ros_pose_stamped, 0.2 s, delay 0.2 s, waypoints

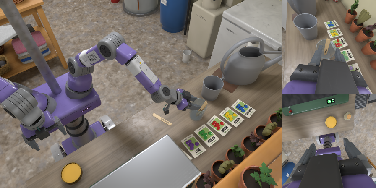R 426 -106 318, 0 0 -100, 0 -100 0, 94. L 556 536 142, 32 75 -58, 92 -40 0, 44. Camera 921 -4 1029, -52 32 -79, 57 82 -4
right_pose: {position: {x: 0.4261, y: -0.1061, z: 0.3181}, orientation: {x: -1.000, y: 0.000, z: 0.000, w: 0.000}}
right_gripper: {position: 0.0940}
left_pose: {position: {x: 0.5558, y: 0.5360, z: 0.1421}, orientation: {x: -0.744, y: -0.487, z: -0.382, w: 0.251}}
left_gripper: {position: 0.0438}

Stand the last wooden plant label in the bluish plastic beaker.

right_pose: {position: {x: 0.4260, y: -0.1061, z: 0.3182}, orientation: {x: -1.000, y: 0.000, z: 0.000, w: 0.000}}
left_pose: {position: {x: 0.5445, y: 0.4819, z: 0.1120}, orientation: {x: -0.856, y: -0.441, z: -0.239, w: 0.125}}
